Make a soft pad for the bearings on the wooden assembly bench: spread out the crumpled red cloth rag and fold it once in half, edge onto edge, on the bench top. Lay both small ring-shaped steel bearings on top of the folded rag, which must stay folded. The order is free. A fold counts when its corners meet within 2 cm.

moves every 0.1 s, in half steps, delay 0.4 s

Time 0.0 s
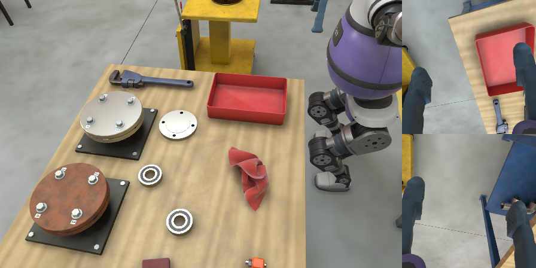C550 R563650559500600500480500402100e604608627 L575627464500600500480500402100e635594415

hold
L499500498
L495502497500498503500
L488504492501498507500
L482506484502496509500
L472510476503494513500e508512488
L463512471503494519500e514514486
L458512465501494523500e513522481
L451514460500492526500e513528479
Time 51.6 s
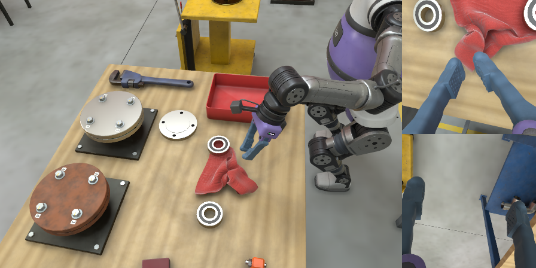C550 R563650559500600500480500402100e604608627 L516665371460591488493510599018e608645404

L506572495506528501500
L502568499
L502552499
L502534499500500500472
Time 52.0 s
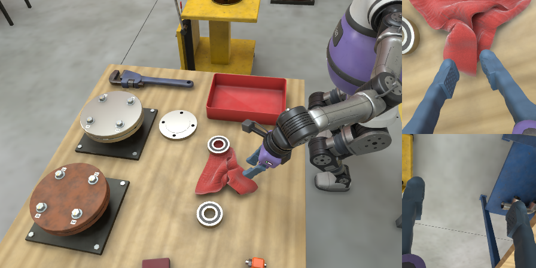C550 R563650559500600500480500402100e604608627 L519679369458590514535502594028e608647404

L502518499
hold
L500500500
hold
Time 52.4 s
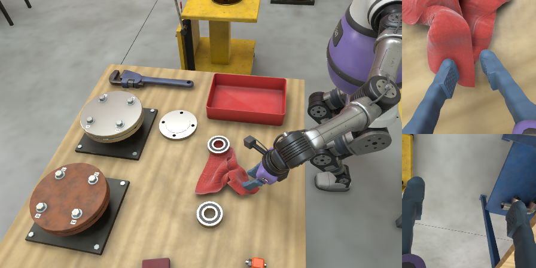C550 R563650559500600500480500402100e604608627 L520692368460589519542500591028e606651405

hold
hold
hold
hold
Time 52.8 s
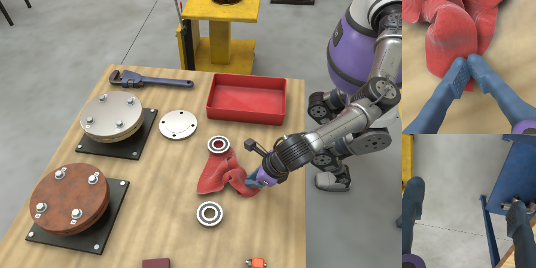C550 R563650559500600500480500402100e604608627 L520693368460589519542500591000e606652405

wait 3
L501492494496492495518
L502486490495484491530
L504496492497484490500
L502514493498488491500
L502522496
L502520499499498498470
L502512499
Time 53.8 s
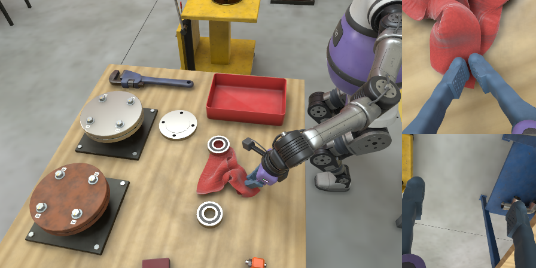C550 R563650559500600500480500402100e604608627 L520692367462591515537500593012e606651405

L500512497
L497512497
hold
L499510498
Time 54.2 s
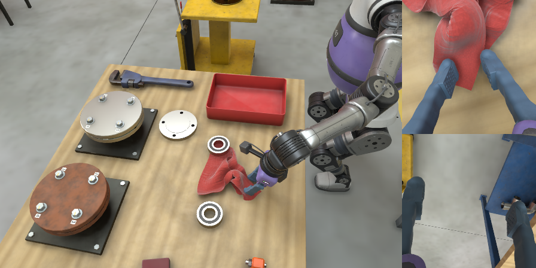C550 R563650559500600500480500402100e604608627 L520695366464593512532500595030e605651406

L497510497
hold
hold
L501494494501498504500
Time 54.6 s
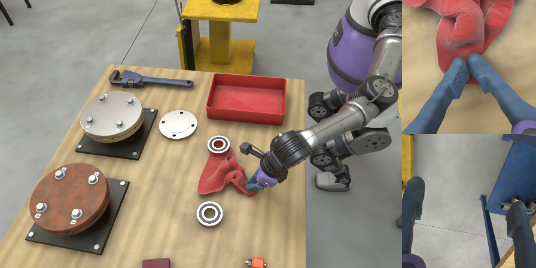C550 R563650559500600500480500402100e604608627 L520695366464593511531500595002e605651406

L503474487502494509500
L508454478504488515500
L514442467504482517500
L520452449504474515500
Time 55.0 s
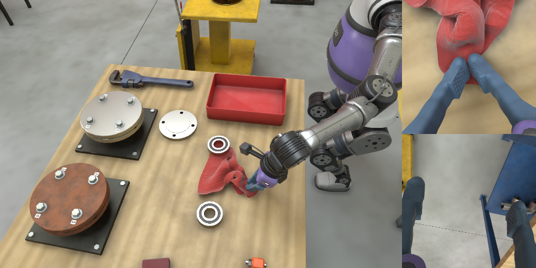C550 R563650559500600500480500402100e604608627 L520695366464593511531500595002e604651406

L527472439503468510500
L535496442502464499500
L542512450500464490500
L536520465499470486500
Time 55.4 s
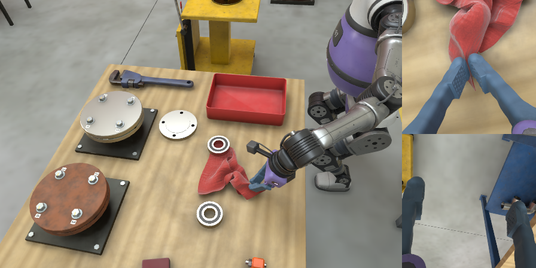C550 R563650559500600500480500402100e604608627 L522687361455589510523501597002e611650403

L529520476499478486500
L515512490501490492500
L505504496
hold
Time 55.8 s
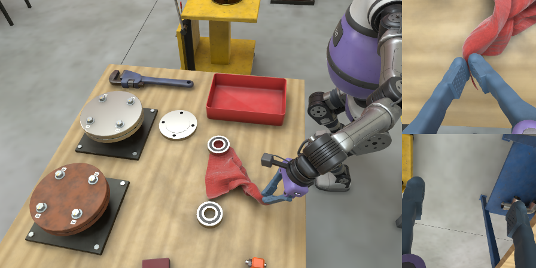C550 R563650559500600500480500402100e604608627 L530684349453588499497500600002e616648401

hold
hold
L500508503499490498500
L500518503500480497500
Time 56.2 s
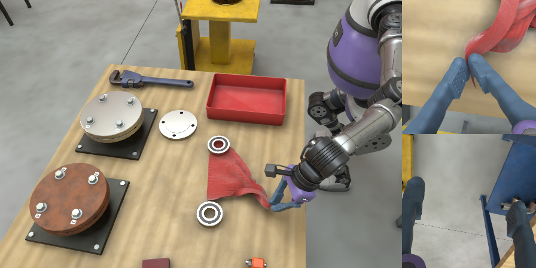C550 R563650559500600500480500402100e604608627 L534687345459591495487500599002e616648401

L501526504502472499500
L501530504502468499500
L501526504502472499500
L501518502500480500522
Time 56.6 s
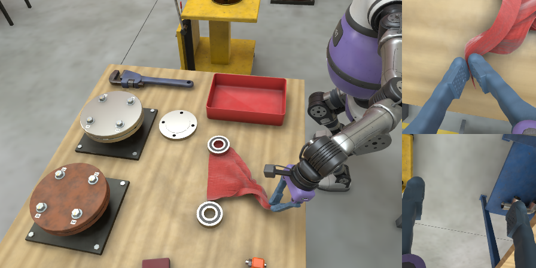C550 R563650559500600500480500402100e604608627 L533689346461592492480500598002e617649400

L502510499499490498500
L500504497
L500502497
L502502493
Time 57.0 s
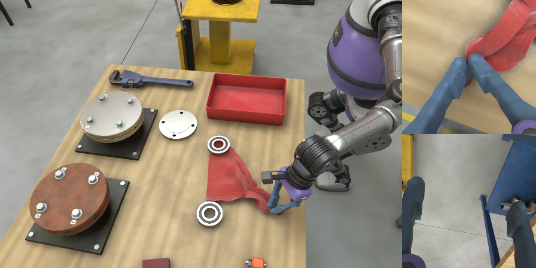C550 R563650559500600500480500402100e604608627 L533694347463592485462500592002e620649399

L506500482
L510500468500500503500
L513500456498498507500
L513496453496500511500
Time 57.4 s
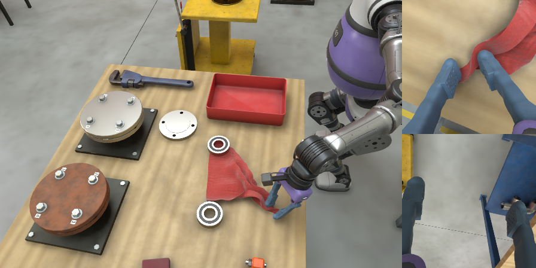C550 R563650559500600500480500402100e604608627 L534695346464592484459500591024e620649399

L511480457493500514500
L507458468492500512503
L502432493494498508500
L494416518495496504510
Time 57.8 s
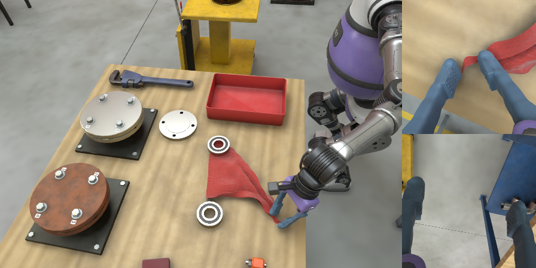C550 R563650559500600500480500402100e604608627 L536694338461591483459500591024e619649399

L484422547494492499500
L478436568495490497508
L476442577495488494500
L476444574496488493506
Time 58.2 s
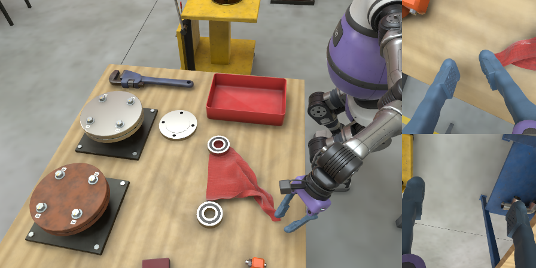C550 R563650559500600500480500402100e604608627 L537683334455587478458501591031e621648398

L476448572496490493500
L480452566498492494503e471496511
L484464550497494497500e475494510
L488476533497494497500e481496508
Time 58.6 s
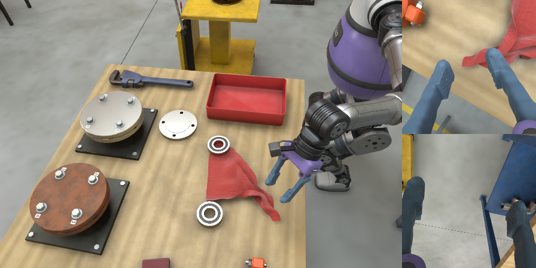C550 R563650559500600500480500402100e604608627 L533668349460587471451506587046e624646398

L494490518e488496507
hold
hold
hold
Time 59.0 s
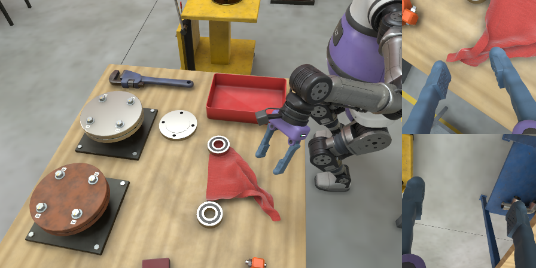C550 R563650559500600500480500402100e603608627 L529659362464587467446510584050e618646400

hold
hold
L503516503497502503491
L506534511492502506474
L511554517488502510500
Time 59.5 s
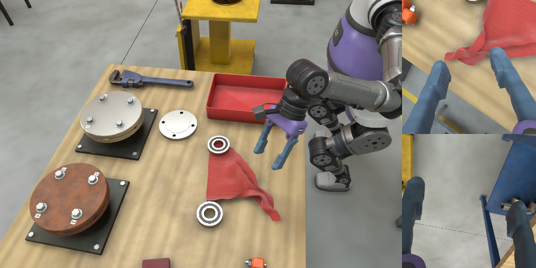C550 R563650559500600500480500402100e604608627 L528658363466588466446511583050e617645400

L514570523486504514480
L515578527484504516500
L515574527486504514489
L512556521489504512500
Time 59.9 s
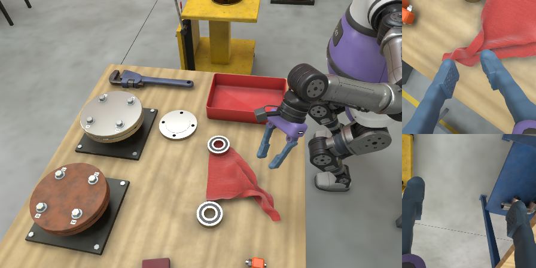C550 R563650559500600500480500402100e604608627 L529663364462585463446512583025e622646398

L507538512494504508500
L502518506
L500506503
L500500500500500500500
